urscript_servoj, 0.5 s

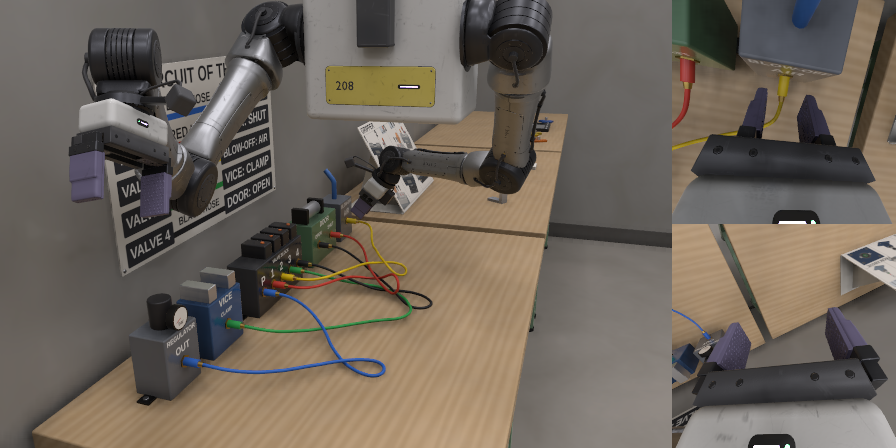R joints 48 7 -19 94 25 -107 120, 636 -133 392, 44 20 -87, 90 -9 43, 94. L joints -38 0 -106 75 -53 -55 28, -338 -188 87, 1 -58 -81, -100 -1 0, 40. Torso joints 556. Base. Camera 1179 352 585, -88 -36 -32, -37 93 -2
servoj([0.8399, 0.1270, -0.3320, 1.6425, 0.4444, -1.8718, 2.0971]) # right
rq_move(0) # right
servoj([-0.6708, 0.0051, -1.8526, 1.3065, -0.9205, -0.9648, 0.4846]) # left
rq_move(148) # left
set_torso([0.556])
set_base([0.000, 0.000, 0.0000])

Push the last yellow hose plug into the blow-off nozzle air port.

servoj([0.8421, 0.1268, -0.3315, 1.6423, 0.4450, -1.8737, 2.0973]) # right
servoj([-0.7137, 0.1831, -1.9234, 1.6390, -0.9609, -1.1377, 0.3861]) # left
set_torso([0.555])
set_base([0.000, 0.000, -0.0001])
